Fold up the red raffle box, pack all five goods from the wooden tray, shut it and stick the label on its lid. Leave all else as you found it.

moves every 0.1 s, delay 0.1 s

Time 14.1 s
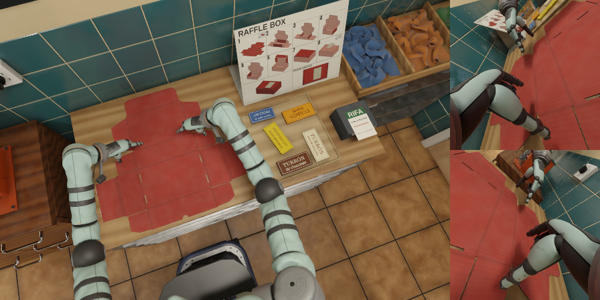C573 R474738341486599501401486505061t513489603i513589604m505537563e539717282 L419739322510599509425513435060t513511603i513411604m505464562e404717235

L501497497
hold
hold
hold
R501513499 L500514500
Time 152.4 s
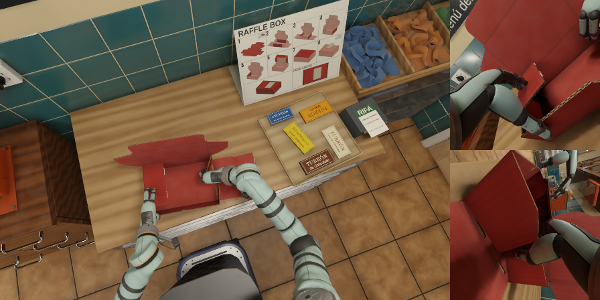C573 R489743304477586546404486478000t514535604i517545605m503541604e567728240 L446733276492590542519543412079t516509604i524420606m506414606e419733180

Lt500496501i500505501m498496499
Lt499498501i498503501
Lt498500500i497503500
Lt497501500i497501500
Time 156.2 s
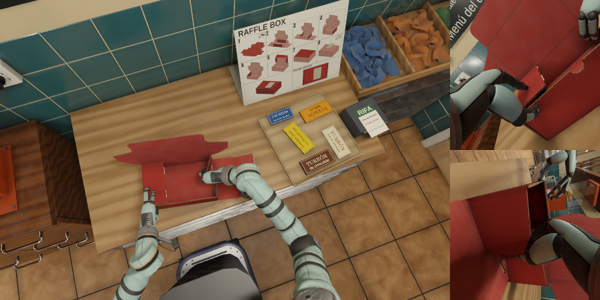C573 R489743304477586546404486478000t514534604i518545605m504541604e567728240 L445733276491589545517546413048t517479601i517426608m504411605e417733178

hold
hold
hold
L499504500
L500507500
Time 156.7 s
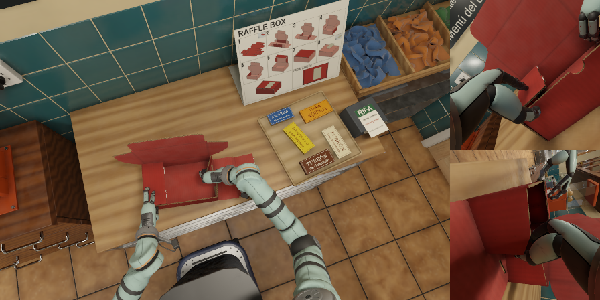C573 R489743304477586546404486478000t514534604i518545605m504541605e567728240 L445733276491589545517546413049t517480603i517426608m504411605e417733177

L501510500
L501512500
L501512500
L501512500t497520501
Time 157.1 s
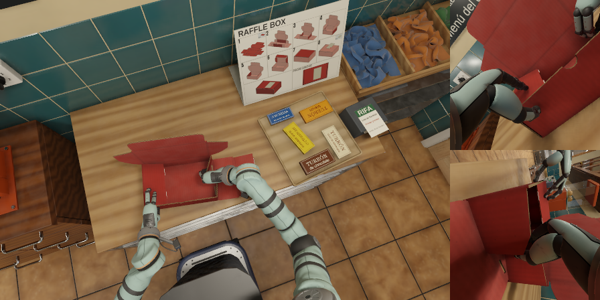C573 R489743304477586546404486478000t514534604i518545605m504541605e567728240 L446737276491589545517546413049t517480603i517426608m504411605e417733176

L501510501t496525501
L500509501t495525499i500502500m500502500
Lt499506499i500499500m500503501
Lt501493500m500505501
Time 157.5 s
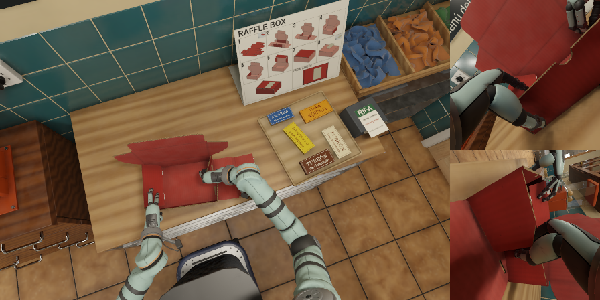C573 R489743304477586546404486478000t514535604i518545605m504541605e567728240 L447741276491589545517546413070t513501605i517428608m504408604e417733175

Lt502488501i500498500
Lm499506501
L498501500498500499500t501496500m499505501
L496499500494505499500t500503500m500501501e486495506
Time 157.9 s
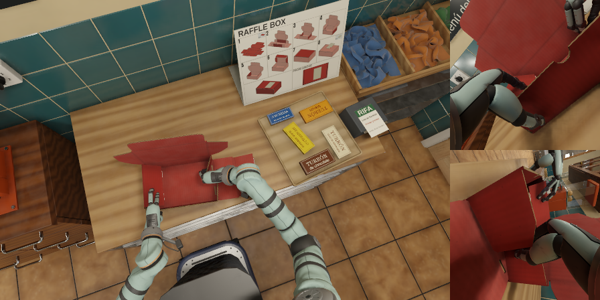C573 R489743304477586546404486478000t514534604i518545605m504541605e567728240 L447741276491589545516546413063t514493605i517426608m505408604e417733175

L493497499491511499500t499506500m500499500
L491496500490514499500t499507500i500499500m499500500
L491496501491516499500t499506500m499500500
L491495501492516500500t500504500
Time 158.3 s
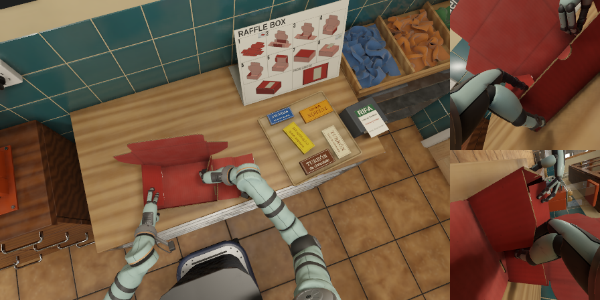C573 R489743304477586546404486478000t514535604i518545605m504541605e567728240 L445741275498593536504536407068t514497605i518425608m505407604e408730178

L492495501493517501500t500507499i500497499m500501500
L492496501493517501500t500511498i500491498m499502500
L491496501494517500500i499487497m499503501
L491496502495517500500t499506499i499485495
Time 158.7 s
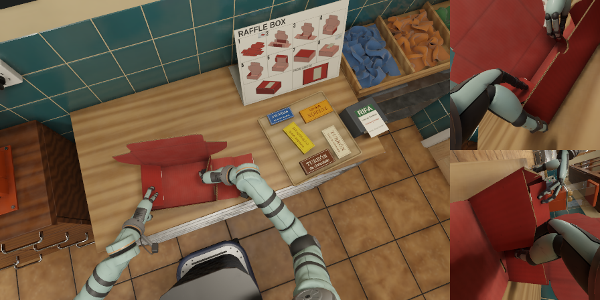C573 R488743304477586546404486477000t514535604i518545605m504541605e567728240 L442739275504597526479526406076t514504604i518423608m504408604e394720184

L491497503495517501500i500491497m499503501
L491498504497518501500i500496499
L491499504498518500500m499503501
L491499505498518500500
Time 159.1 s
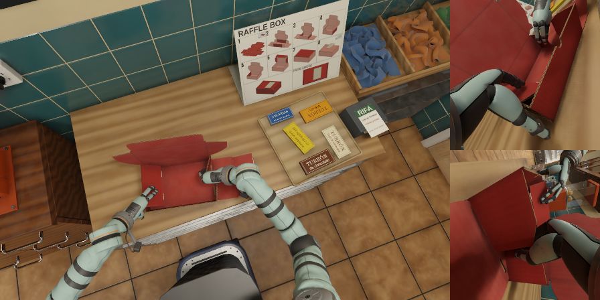C573 R488743304477586546404486477000t514535604i518545605m504541605e567728240 L439739276509598518454520413080t513511603i517412604m504409605e383709189

L491499505498518501500m498503501
L492499505499517501500
L492499505499517500500
L492499506499518500500
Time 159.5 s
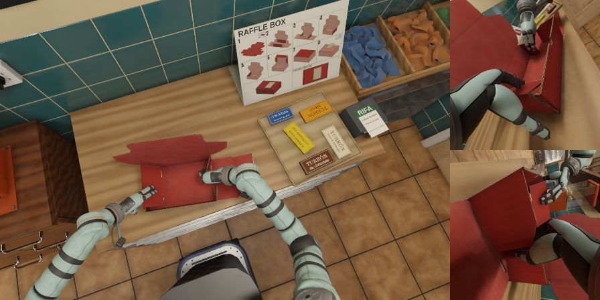C573 R488743304477586546404486477000t514535604i518545605m504541605e567728240 L436739278512598514432518429080t513510603i517411604m504410605e378700194

L493500507500518499500m498503501
L494501507500517498500
L495501507501517497500
L495501508501517497500m499504500
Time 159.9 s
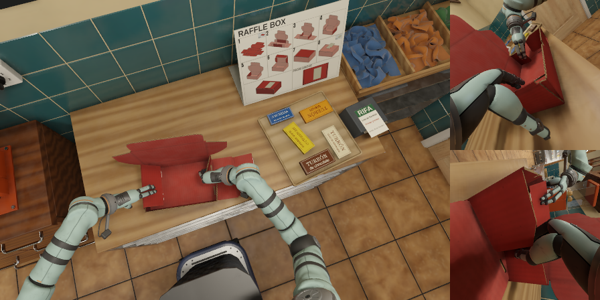C573 R488743304477586546404486477000t514535604i518545605m504541605e567728240 L433739281518598510414520453080t513510603i517411604m503410605e380698201

L495501508501517497500
L496502508501517497500
L496502507501516497500
L497500504501510498500m500503501
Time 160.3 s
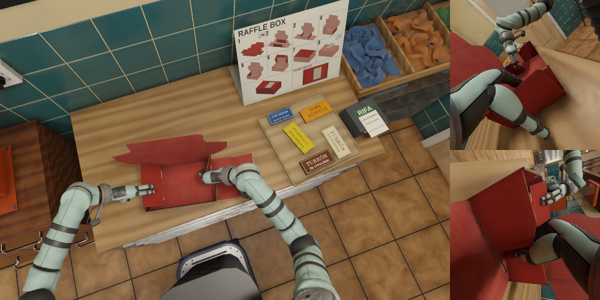C573 R488743304477586546404486477000t514535604i518545605m504541605e567728240 L432740284525597506407526475080t513510603i517411604m503410605e384698208

hold
hold
hold
L502500500t500495501i500509501m500501500
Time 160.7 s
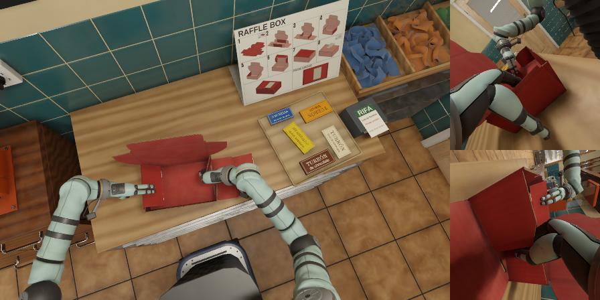C573 R488743304477586546404486477000t514535604i518545605m504541605e567728240 L431740285527596505405528483080t513510603i517410604m503410605e386698211

L504501501t500489501i500515501
L506501502500499501500t500488501i500504501
L508501503500499502500t500487500i500499501
L509503503502499503500t500488500
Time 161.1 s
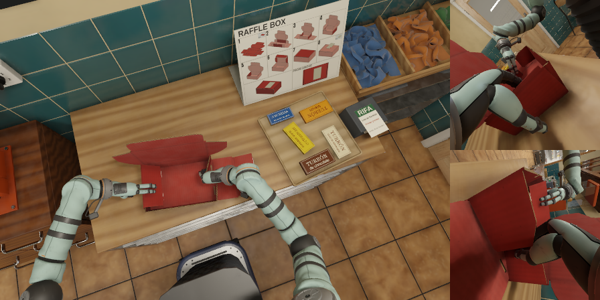C573 R488743304477586546404486477000t514535604i518545605m504541605e567728240 L433740286526596505405527483074t513500605i518416605m503411605e387698212

L509503502505499504500t500488500
L509503502506498505500t500497500i500504501m500502500
L508503502506498505500t500496500i500507502m500503501
Rt498530484 L505503501505499503500t500494499i500509501m500507500
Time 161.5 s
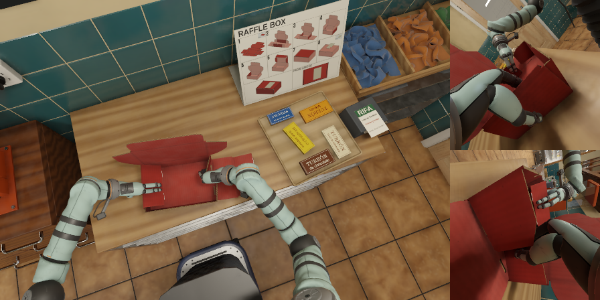C573 R488743304477586546404486477000t514535604i518545605m504541605e567728240 L437742287521597511404523482064t513489605i518413605m503411605e387699211

L502503501504499502500t500493499i500509500
L501502500i500508500m500505500
L499502500501500500500t500497500i500507500m500503500
hold
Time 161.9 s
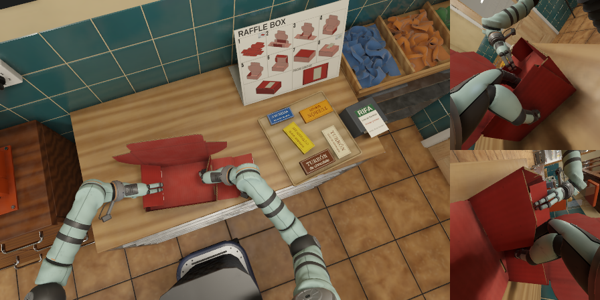C573 R488743304477586546404486477000t514534604i518545605m504541605e567728240 L438743288518597517404521482052t513484604i518419605m503418605e388701210

hold
Li500507500m500506500
Li500515501m500515500
hold
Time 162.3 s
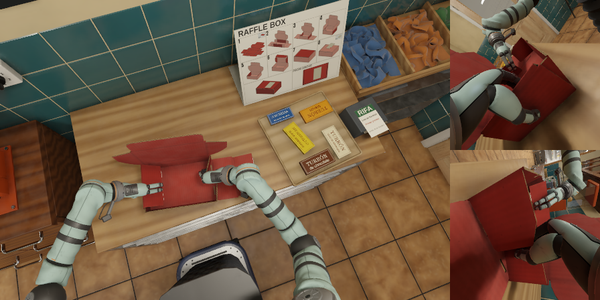C573 R488743304477586546404486477000t514535604i518545605m504541605e567728240 L438743288518597518404521483050t513484604i518421605m503421605e388701210

Lt500497500m500511500
L498501499t501494499i499509500m500507500
Lt501492499
Lm501505500
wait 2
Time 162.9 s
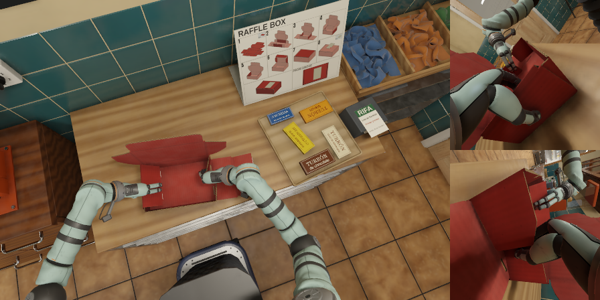C573 R488743304476586546404486477000t514535604i518545605m504542605e567728240 L438743288518597518404521483048t513485604i518424605m503425606e388701210

R499502500t498516493i499487494m500494496
R499501501t500499500i500499500m500499500
R499499501i500501500m500501500
R499498500t499499500i499502500m500502500
R499498500t499499500i500502500m500502500
R499497500t500498500i500502500m500503500
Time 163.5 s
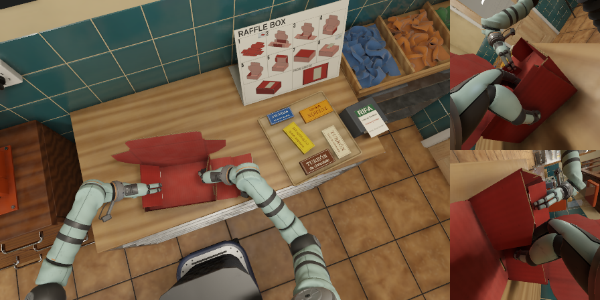C573 R488743304477586546404486477001t514532605i518548605m503544605e567728240 L438743288518597518404521483048t513485604i518425605m504425606e387701210

R499492500t500492500i500509500m500511500
R500486499499500500500t499485499i500514500m500516500
R503478498493502499500t499483500i500518500m500519500e501492514
R506472498486503497500t499483500i500517500m500516500e502486524
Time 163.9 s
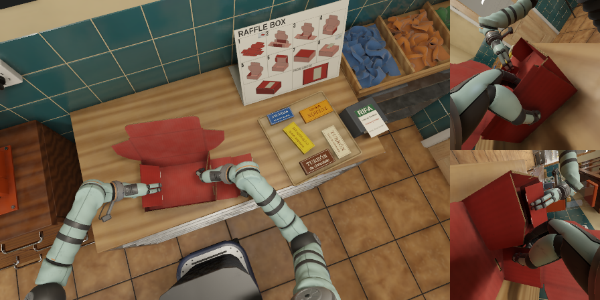C573 R488740304477586545404486477016t514525605i518555605m503553605e567727242 L438743288518597518404521483047t513485604i518425605m504425606e387701210

R510471499483503498500t500489500i500510500m500511500
R515472499483503499500i500504500
R524477499483501502500
R532484500483499506500
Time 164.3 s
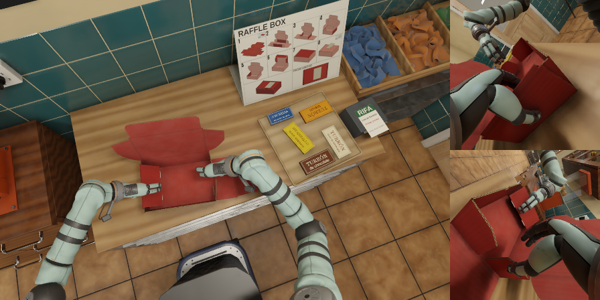C573 R493728303481595525402484485047t513510605i518570605m503569605e571719252 L438743288518597518404521483047t513485604i518425605m504425606e387701210

R539490500484498509500
R543495500485498511500e524495490
R546504503489498513500e519501484
R547514505492498515500e516505481
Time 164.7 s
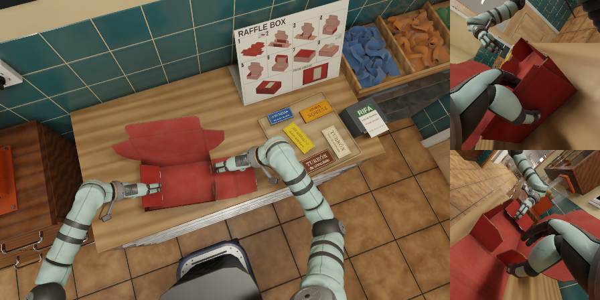C573 R509723302469595502406469489048t513509604i518570605m503569605e582715251 L438743288518597518404521483047t513485604i518425605m504425606e387701209

R547521505495499515500e511507481
R543526505497500515500
R526530504499500512500
R507532501500500508500
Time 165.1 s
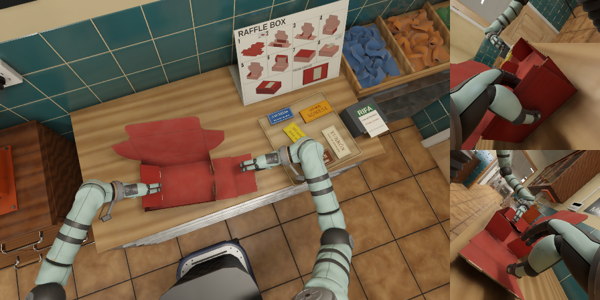C573 R530733305446584493417445491048t513509604i518570605m503569605e587718243 L438743288518597518404521483047t513485604i518425605m504425606e387701209

R492529498
R485524497
R489513498
hold
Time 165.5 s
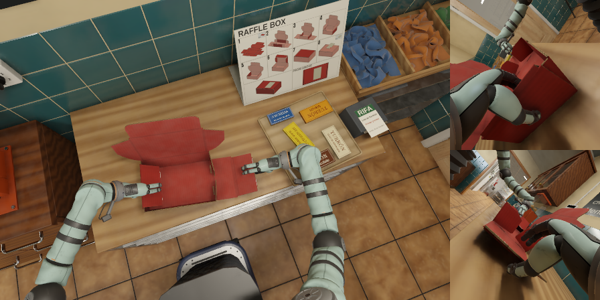C573 R527745305441581493420441491048t513509604i518570605m503570605e582721242 L438743288518597518404521483047t513485604i518425605m504425606e387701210

R499500499
hold
Rt500503500i500497500m500497500
R498499499t500505500i500495500m500495500
R497498499m500495500
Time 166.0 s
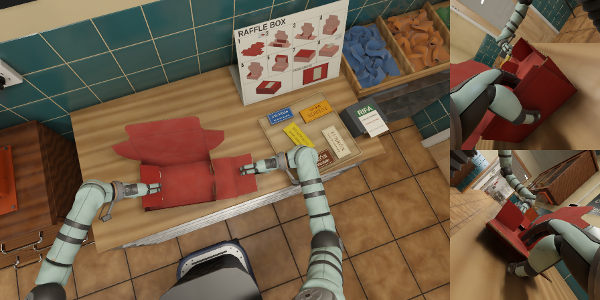C573 R526746305442581493419442490045t513511604i518569605m503568605e581722242 L438743288518597518404521483047t513485604i518425605m504425606e387701210

R497496499t500505500i500495500m500495500
R498496499t500504500i500495500m500495500
R499496499t500504500i500495500m500495500
R498496499t499504500i500494500m500495500
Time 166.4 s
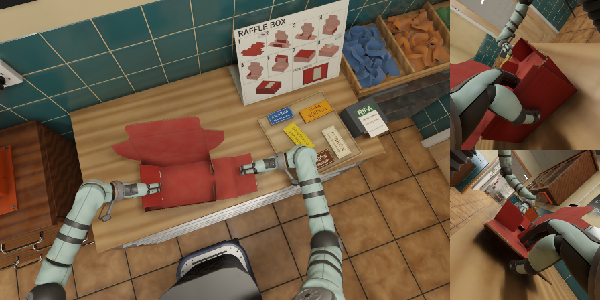C573 R525745304442581493419441491033t513516604i518563605m503562605e581722242 L438743288518597518404521483047t513485604i518425605m504425606e387701210

R497496499500500498500t499504500i500494500m500495500
R497495499500500496500t500504500i500494500m500495500
R496493498501500494500t500504500i500494500m500495500
R493491498501500492500t500499500i500494500m500495500
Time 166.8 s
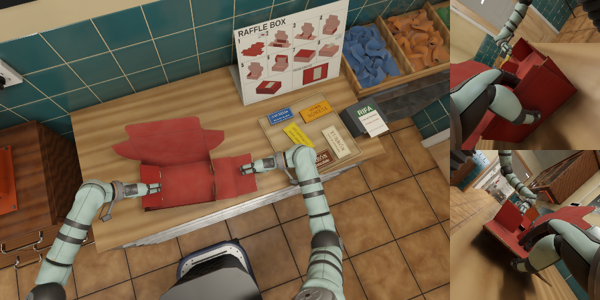C573 R524744304444583493418444491024t513519605i518557606m503557605e582722242 L438743288518597518404521483047t513485604i518425605m504425606e387701210

R491489498501500490500i500494500m500495500
R490487498501500489500t500498500i500494500m500495500
R488485497502500488500i500494500m500495500
R486483497502500487500i500494500m500494500
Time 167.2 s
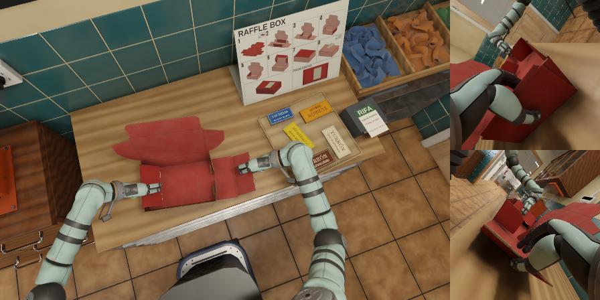C573 R521739304459591495409459490019t513518605i518549606m504550606e584719245 L438743288518597518404521483047t513485604i518425605m504425606e387701210

R483481497501500487500t500501500i500494500m500494500
R481481496501500487500m500494500
R479482496502500488500t500507499i499496498m500499499e493490518
R479484497502500490500t502519495i498490495m500497497
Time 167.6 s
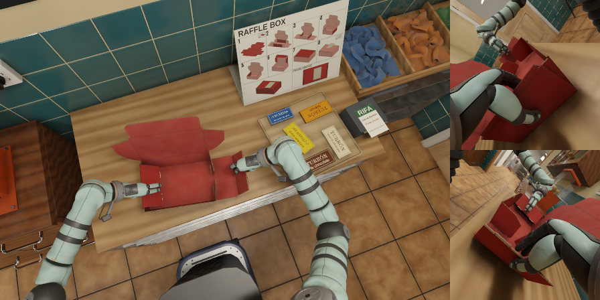C573 R515733303477597497403476489014t512517605i518543606m503544606e584714250 L438743288518597518404521483047t513485604i518425605m504425606e387701210

R479486496501500492500t503531489i498484491m500494495
R481489496501500493500t504535484i498482488m501491494
R488493497t504529486i499483489
R496497498500500499500t504529486i498479488m500493497
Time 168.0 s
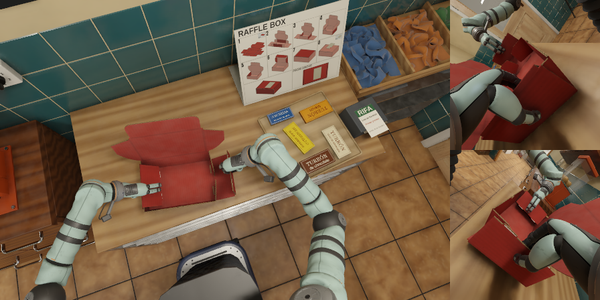C573 R507728302491600499401491489000t513528602i517538603m504540602e580710258 L438743288518597518404521483047t513485604i518425605m504426606e387701210

Rm499492496
Rt504528486i498478487
hold
hold
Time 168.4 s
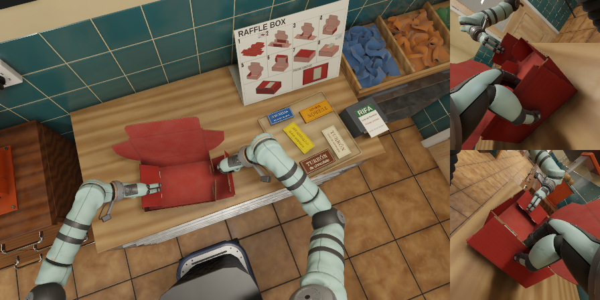C573 R506727302492600499401492489000t513528603i517538604m503539603e580709259 L438743288518597518404521483047t513485604i518426605m504426606e387701209

R495495499499500505500t503523491i498484491m502495497
R490491498499500509500t501508497i500494497m501498499
R484492497499500511500t500499500i500501500m500501500
R479495496498500513500
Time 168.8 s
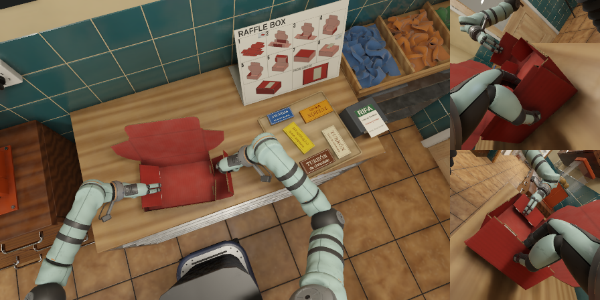C573 R504725301486599498402486489000t513527603i518538604m504539603e579710258 L438743288518597518404521483047t513486604i518426605m504426606e387701209

R477497495498500515500t500500499i499502500m499503500
R477498495499500515500t500502499i499500499m499503500e480519488
R479499496499500514500t501500499i500504499m499508500
R480502497498500513500t501496501i500514499m498517501
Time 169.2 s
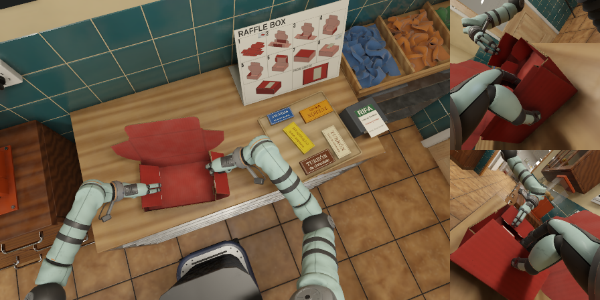C573 R493722300465594496407465490014t512518603i518546606m502544604e571717254 L438743288518597518404521482047t513486604i517426605m504426606e387701210

R484505497499500512500t501491501i500520498m501518499
R489507498499501510500t501484500i499527496m503525498
R493506498499501506500t501481499i499518499m502517500
R496506498500500503500t501483499i500508501m501509501
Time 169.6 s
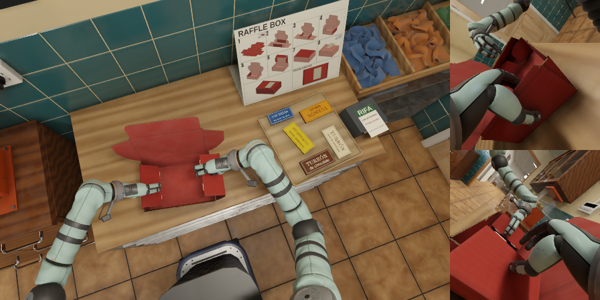C573 R486724299452587494413451491048t512508604i518569603m503568604e567722250 L438743288518597518404521483047t513486604i518426605m504426606e387701209

R498506499t502489499m500501502
R499508499
hold
hold
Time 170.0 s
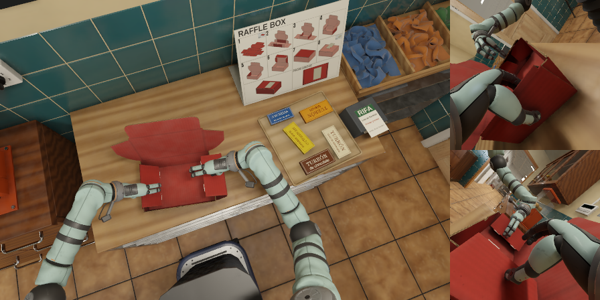C573 R486725298451587494414451490058t512502604i518573605m503573605e566722250 L438743288518597518404521482047t512486604i517426605m504426606e387701210

hold
L500497500
L500493500
R499508499t503491500 L500490500i500507500
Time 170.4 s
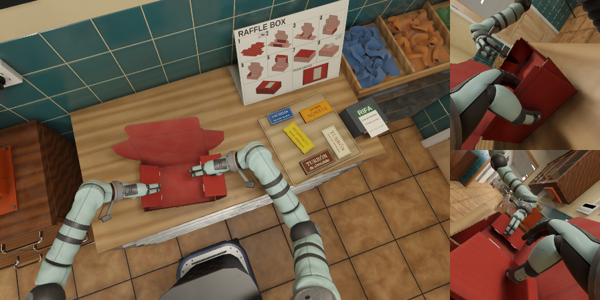C573 R486725299452587494413451490057t512503604i518573605m503572606e566722250 L438742288518597518404521482045t513485604i517427605m504427606e387700210

R499509499 L501488500i500508500
R499511499 L501492500i500507500m500503500
R499512499t502488499 Li500507499m500504500
R499513499t502485498 Lt500493499i500506499
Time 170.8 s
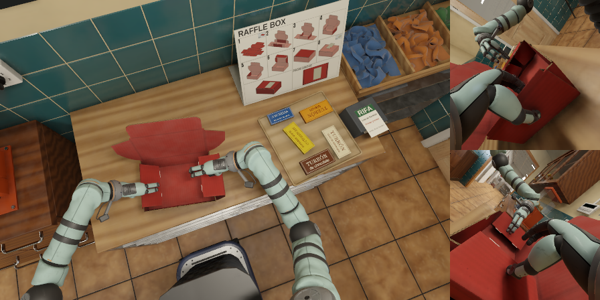C573 R485726298452587494413451490050t513509605i518573605m503572606e566722250 L438739288518597518404521482039t513484604i517433605m504431606e386699210

R500513499t502482498 Li500506499
Rt502478497
Rt502476497
Rt502474497
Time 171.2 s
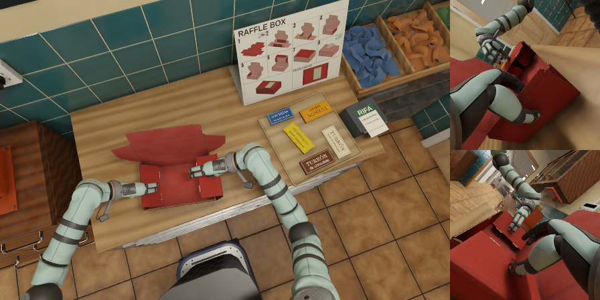C573 R485727298451587494413451490047t513512605i518573605m503572606e565723250 L438739288518597518404521482037t513484604i517435605m504433606e386699210

Rt503473496
R502509500
R503510501t503473495 L501500500
R505511501t504473495 L501501500
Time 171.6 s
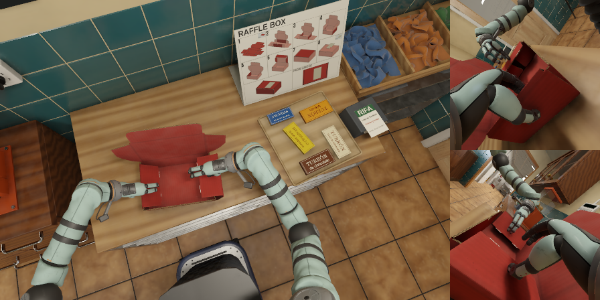C573 R485727299451587494413451490050t513510604i518573605m503572606e565723250 L437739288518597518404521482036t513483604i517435605m504433606e386699210

R506513500 L502502501
R505513500t505476496 L502501501
R504514500t506478496
Rt506479497
